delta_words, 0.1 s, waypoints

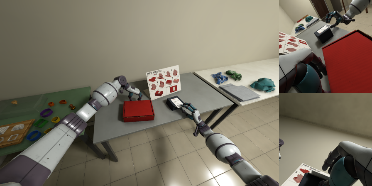R 395 666 537, -62 9 78, -3 -100 9, 30, tips 21 33 153, 30 83 155, 6 83 154. L -41 662 629, 1 100 -4, -98 0 -19, 47, tips 21 -24 153, 29 -92 155, 6 -92 155. Base. Head 0 42. Camera 1518, 0 67 74, 100 0 0

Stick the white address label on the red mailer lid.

R left 7 away 9 tipaway 0 open 1t500500500i500499499m500501500 L right 0 close 1i501501500m500499500 B500500500 E499500
